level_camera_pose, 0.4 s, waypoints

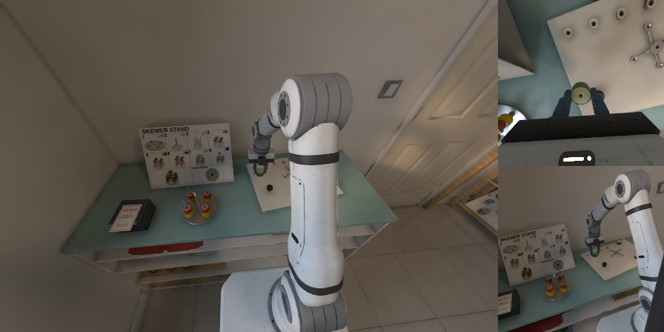R 53 566 563, 0 100 0, 100 0 4, 36. Base. Camera 671, 0 69 73, 100 0 0
R513641391500600500600500504036 B500500500

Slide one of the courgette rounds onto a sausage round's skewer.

R479632378500600500591500542026
